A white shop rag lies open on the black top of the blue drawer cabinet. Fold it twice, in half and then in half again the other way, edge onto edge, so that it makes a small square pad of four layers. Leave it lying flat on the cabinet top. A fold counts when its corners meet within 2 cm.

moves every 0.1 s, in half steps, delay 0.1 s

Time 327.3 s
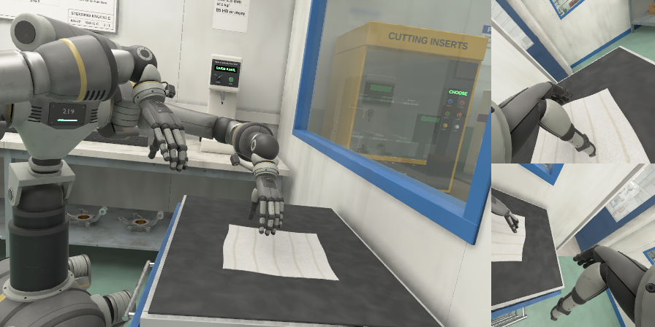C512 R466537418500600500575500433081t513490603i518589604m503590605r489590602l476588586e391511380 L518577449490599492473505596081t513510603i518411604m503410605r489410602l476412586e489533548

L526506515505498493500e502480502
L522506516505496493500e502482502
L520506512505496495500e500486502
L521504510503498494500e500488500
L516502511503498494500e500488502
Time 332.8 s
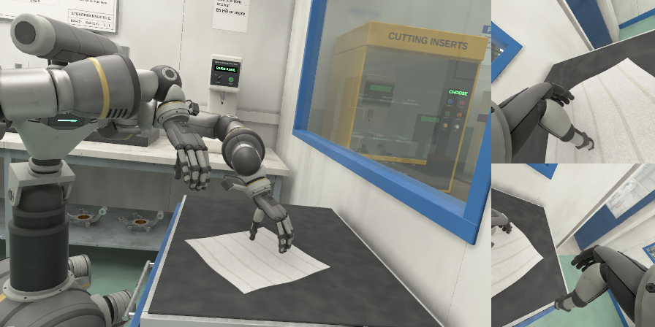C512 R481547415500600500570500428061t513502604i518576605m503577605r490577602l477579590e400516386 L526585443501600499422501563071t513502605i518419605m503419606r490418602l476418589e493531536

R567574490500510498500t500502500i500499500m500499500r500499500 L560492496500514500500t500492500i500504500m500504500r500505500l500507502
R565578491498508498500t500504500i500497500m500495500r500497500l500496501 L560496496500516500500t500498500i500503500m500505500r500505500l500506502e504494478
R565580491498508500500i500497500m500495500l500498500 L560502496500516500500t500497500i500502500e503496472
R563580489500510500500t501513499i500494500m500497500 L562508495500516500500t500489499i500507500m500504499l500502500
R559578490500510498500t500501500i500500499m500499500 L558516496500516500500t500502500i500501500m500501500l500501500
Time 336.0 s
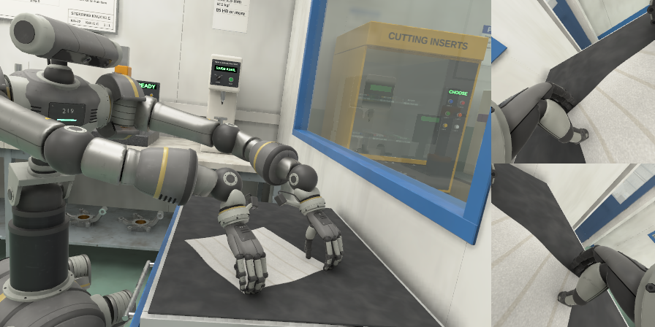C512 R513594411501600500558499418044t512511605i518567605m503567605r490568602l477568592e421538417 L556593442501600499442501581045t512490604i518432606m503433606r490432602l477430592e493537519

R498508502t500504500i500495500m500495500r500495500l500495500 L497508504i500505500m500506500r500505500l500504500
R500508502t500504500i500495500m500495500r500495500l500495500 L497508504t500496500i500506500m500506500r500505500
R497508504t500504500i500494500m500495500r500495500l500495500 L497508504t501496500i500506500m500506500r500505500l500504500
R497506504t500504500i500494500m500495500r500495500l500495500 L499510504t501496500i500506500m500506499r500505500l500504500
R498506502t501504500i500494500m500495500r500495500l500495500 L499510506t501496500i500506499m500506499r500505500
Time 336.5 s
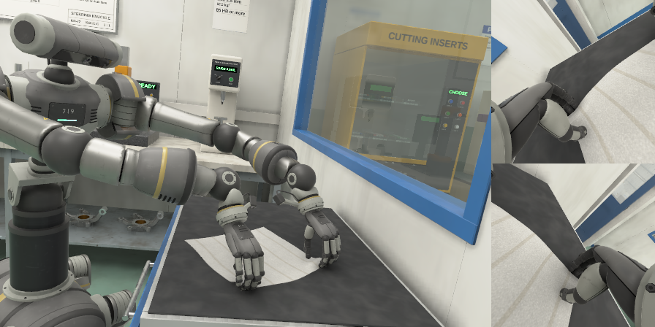C512 R512594412501600499558499418031t512517604i518560606m503560605r490561602l477561592e421538416 L555593443501600499442501581032t512485604i518441606m503442606r490440602l477436592e493537521

R498508502i500494500m500495500r500495500l500495500 L497510506t501496501i500506500m500506500r500505500l500504500
R497508504t500504501i500494500m500495500r500495500l500495500 L497510506t500496500i500505500m500505500r500505500l500504500
Ri500494500m500495500r500495500l500495500 L497510504t500496500i500504500m500505500r500505500l500504500
R500506502t500503501i500494500m500495500r500495500l501494500 L497510504t500495500i500506500m500505500r500505500l500505500
R497508504t500505500i500494500m500494500r500495500l501494500 L497510504i500505500m500505500r500505500l500505500
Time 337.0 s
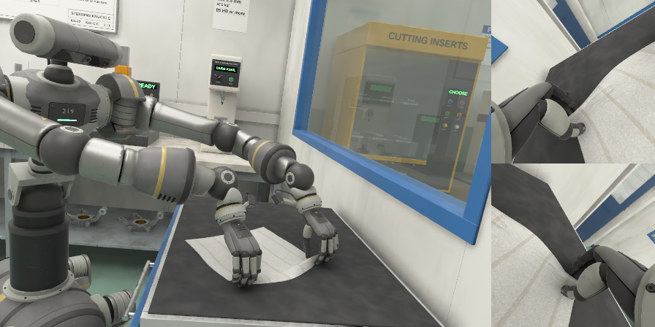C512 R511593413501600499558499418018t512522605i518551606m504552606r490553602l476554592e420538415 L554593444501600499442501581018t512480604i518448605m503450605r490447602l477442592e493537523

R497508504t501506500i500494500m500494500r500495500l500494500 L497510506t501496500i500505500m500505500r500505500l500506500
R498508502t501506500i500493500m500494500r500495500l500495500 Lt501495500i500506500m500505500r500505500l500506500
R498508502t501506500i500493499m500494500r500494500l500495500 L499510504t501496500i500506500m500505500r500505500l500506500
R497508504t500506500i500493498m500494500r500494500l500494500 L497510506t501496500i500506499m500505499r500505500l500506500
R497508504t500506500m500494500r500494500l500494500 Lt501496500i500507498m500506499r500505500l500506500
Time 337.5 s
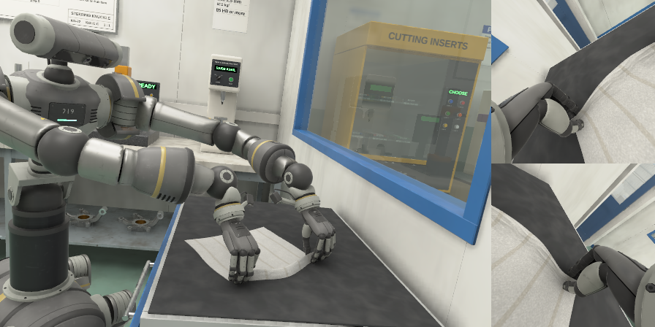C512 R510593415501600499558499418002t512529605i518542605m503544606r490545603l477545592e420538414 L553593445501600499442501581005t512474604i518456606m503457606r490455602l477450592e493537525

Rt500506499m500495499r500494500 L499510504t501496500m500505500r500506500l500506500
Rt501509497i499494498 Lt500495500r500505500l500506500
Rt502523491i498486494m501493496 Lt500496500l500505499
Rt504534482i497480490m501489494 Lt502485495i499508497m501505497
Rt505538478i497478488m501488493 Lt504472488i498515493m501509495
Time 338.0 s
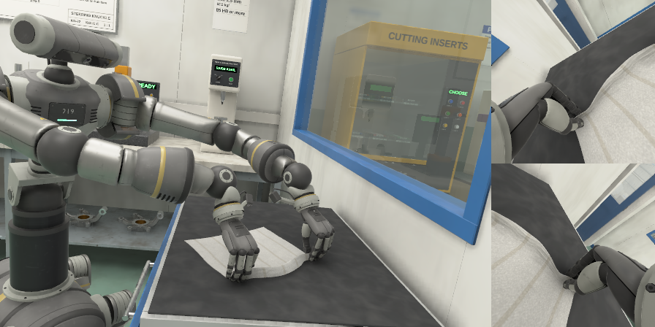C512 R510593415501600499558498418000t512531605i518542605m504541606r490539603l477540592e420538414 L553593446501600499442502581001t512473605i518458605m503461606r490461603l477459592e493537526

Lt505463480i497521489m502512493l500501500
hold
hold
Lt506465480
Li497521488m502511493
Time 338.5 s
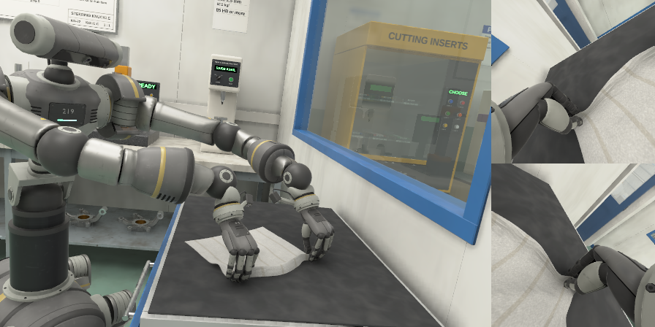C512 R510594415501600499558498418000t512532605i518542605m504541606r490538603l477540592e420538414 L553593446501600499442502581000t512470604i517459605m503461606r490462602l477460592e493537526

Lt506465480
hold
R500506500500500500500 L500508502
R498496502498500500500 L497500504498500500500
R495482507492500497500 L495486507494502497500
R489458514486500489500 L491460517485502491500
R481444525478500484500 L483444525477500484500
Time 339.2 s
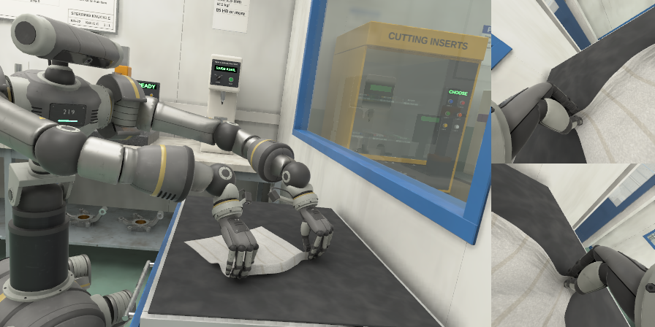C512 R510591416503600495558494419000t512532605i518542605m504541606r490538603l477540592e419537413 L553591447503600496443505582000t512470604i518459605m503461606r490462602l477460592e493536529

R471448537473500481500 L473450538473500481500
R467464547473500483500 L467466547475500483500
R462480552478500486500e498504498 L462478552478500486500
R460490556482500487500e500524502 L460488556482500487500
R458502555488500490500e503526509 L459500558486500489500
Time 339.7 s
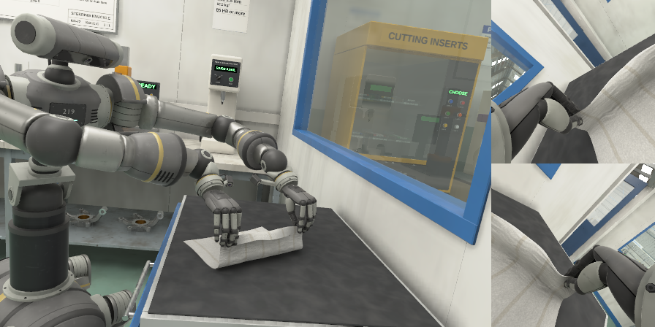C512 R501579427519594473555467423000t512532605i518542605m504541606r490538603l477540592e418532408 L545580458519595473445533577000t512470604i518459605m503461606r490462602l477460592e487533553

R462512556491500494500e505518515 L460512556489500494500
R462522554492500497500e507518519 L460522554492500497500
R463528550494500497500 L465530551494500497500
R468532543 L470532543
R476530534 L476530534
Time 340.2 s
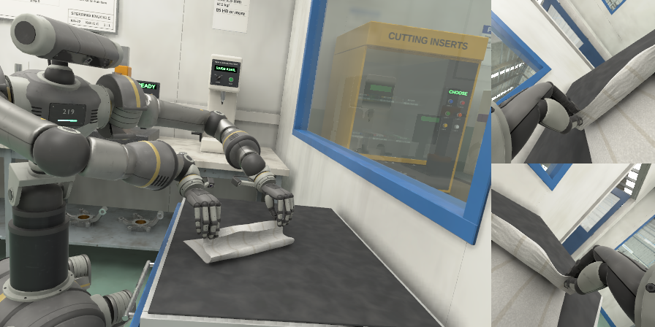C512 R491584442525591466553458426000t512532605i518542605m504541606r490538603l477540592e419538412 L534584473524591466447542574000t512470604i518459605m503461606r490462602l477460592e478531570

R486522522e500524512 L484522523
R492514513e499524508 L492514513
hold
R500502502
L500500500
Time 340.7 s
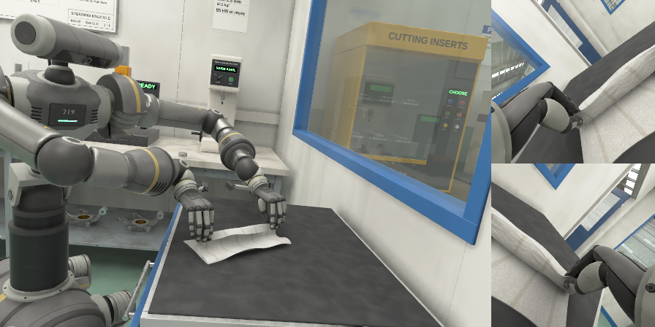C512 R488588446524591466553458426000t512532605i518542605m504541606r490538603l477540592e419543415 L531588477524591465447542574000t512470604i518459605m503461606r490462602l477460592e475531575

hold
hold
R496506501500498500500 L493508507
R493512503500496500500 L488512512500498500500
R493516503500496500500e494514497 L488514510500496498500
R495516503500496500500t506535479e492520499 L493514507500494498500t505466482i496521489
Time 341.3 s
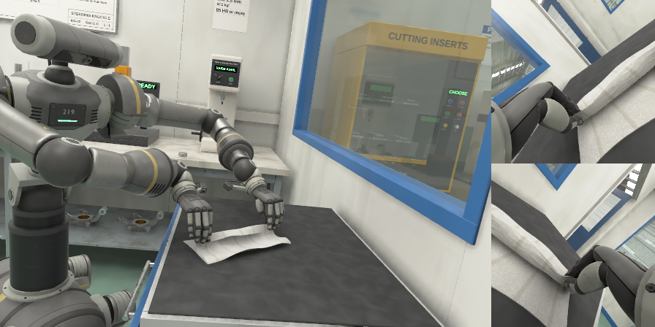C512 R487589447525591466554458427000t512532605i518542605m504541606r490538603l477540592e419544414 L529589479525591466447542573000t512470604i518459605m503461606r490462602l477460591e474530576

R498510502t504527486i498486493m500494495r499504500l499504500e494514499 L497510504t503474488i498513493m501505496r499496500l499496501
Rt502508496i499501499m500506499r500508500l499509501 Lt501491497i499499499m500494499r500492500l498491501
Rt501494500i500512501m500511500r499515500l500513500 Lt500504500i500488500m500486499r500485500l499486501
Rt501491500i500511499m501512499r500511500l501513500 Lt501508501i500486501m499487500r500488500l500487500
R500502500t501488501i500512499m501510500r501507499 Lt501510501i500488499m499488499r500491500
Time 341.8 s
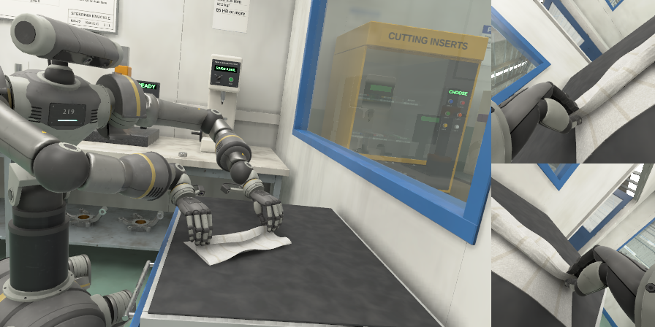C512 R487591447526591467555458428004t513532604i518548606m503548606r489548602l476550592e418546414 L529591479526591466445542572004t512469603i518453605m504452605r489452602l476450593e474531576

Rt500494501i500505500m500505500r501504500 Lt500506501i500495500m500495500l501495499
Rm500501500 Lt500502500m500499500
Rt500499500i500501500m500501500r500504500l500503500 L500500500502500502500t500501500i500499500m500500501r500497500l500497500
R495500505507500505500t500495500i500504500m500505500r500507500l500506500 L497500506507500505500t500504500i500496500m500496500r500494500l500495500
R492500511514500511500t500492500i500508500m500508500r500509500l500509500 L492500511514500511500t500508500i500492500m500492500r500491500l500492500
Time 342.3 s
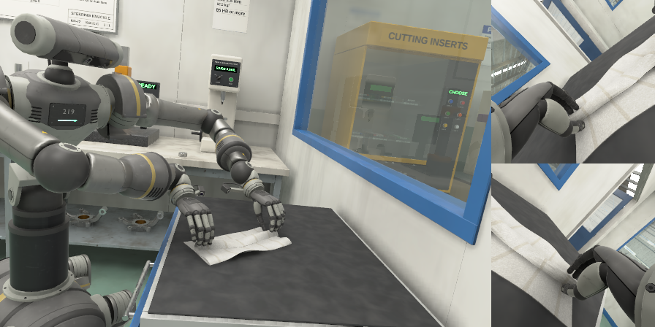C512 R486591447525591467555459428020t513523605i518556605m504555605r490555602l477557592e418546414 L529591479525591468445541573020t513477604i518444605m503444605r489445602l477442592e474531576

R490502512518500513500t500489500i500510500m500511500r500510500l500510500 L490500512518500513500t500511500i500490500m500490500r500490500l500490500
R490502512518500515500t500489500i500511500m500511500r500511500l501509500 L490502512520500514500t500512500i500489500m500489500r500489500l500489500
R490502512518500515500l500506500 L489504514520500516500t500508500
R492502513518500513500i500504500l500504499 L490502512518500515500t500505500i500496500
R492502513520500514500 L490502512518500513500t500503500
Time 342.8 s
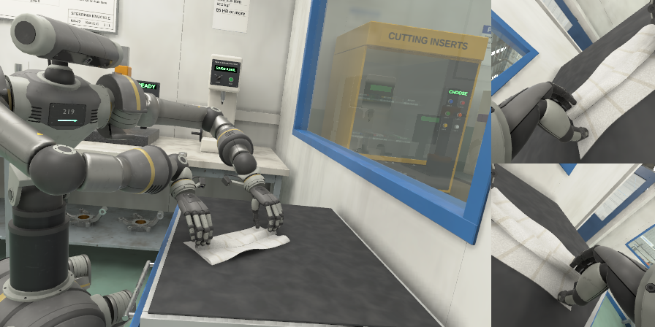C512 R483592451513598483559479422047t513510605i518569605m503569605r490570602l477570592e417547413 L526592484513598484441521578046t513490605i518431605m503431605r489431602l477429592e474529576

R492500513520500514500 L490502512518500513500
R490502512518500513500l500501500e501488492 L492500513518500513500
R490500512516500513500e501486494 L492500513518500513500t500499500
R492494511511500508500 L492494511511500508500
R492488511 L492488511
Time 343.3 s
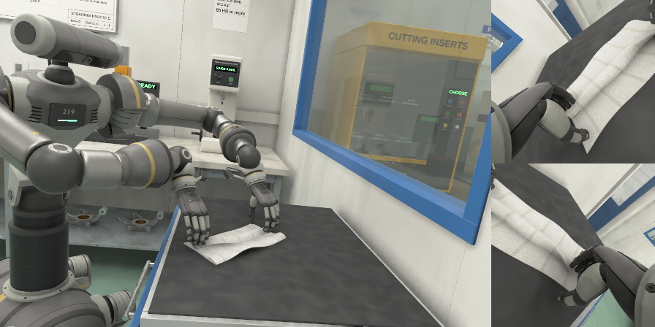C512 R480591455500600500560500420049t513509605i518570605m503570605r490570602l477572592e416546411 L522591488500600500439500580049t513491605i518430605m503430605r489430602l477428592e475528575

R490486512 L490486512
R489486514e508482501 L489486514
R487490518e509476504 L487490518
R484492520e509482506 L484492520
R484490520 L482490519
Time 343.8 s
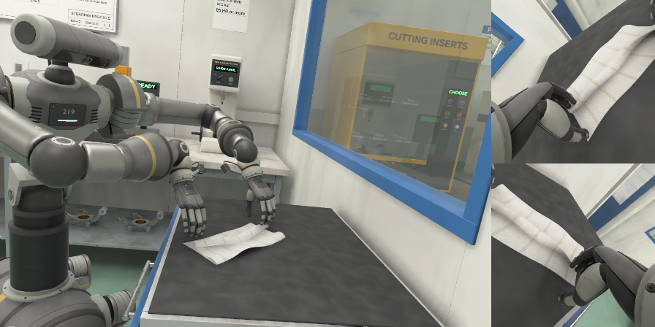C512 R477588459500600500560500420049t513509605i518570605m503570605r490570602l477572592e418543412 L520588492501600500439500580048t513491605i518430605m503430605r489430602l477428592e472526578

R487488518 L487488518
R492492511
L497498504
hold
hold
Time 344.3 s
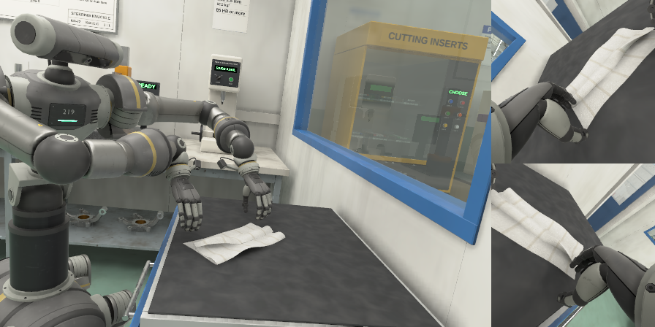C512 R475587462500600500560500420049t513509605i518570605m503570605r490570602l477572592e419542413 L517587495501600500439500580048t513491605i518430605m503430605r489430602l477428592e469523581

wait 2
R500496500500498500500 L501500492t500502500i500498500m500499500r500498500l500498500
R498492498498496500500 L501498484500496500500t500506500i500495500m500495500r500495500l500496499
R495488493498490498500 L499498469498492500500t500509500i500492500m500492500r500492500l500493498
R492482488496486497500 L498498457496490497500t500511500i500490500m500489500r500490500l500492497
R489478480496484497500 L499502451495486495500
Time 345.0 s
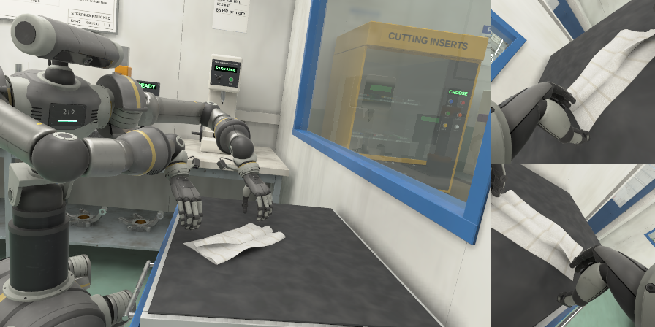C512 R474585462501600499564499423049t513509605i518570605m503570605r490570602l477572592e418541411 L517586491501600499437501578057t513495605i518426605m503426605r489425602l477424591e471525579

R487476471496482497500 L498506455495484495500
R484476465497480495500e476466453 L498514463494484497500m500499500
R483478460495482495500e474452451 L499518473496484497500l500499500
R482484462496484497500e473462457 L499520486498490498500
R486488467498488500500 L499518494
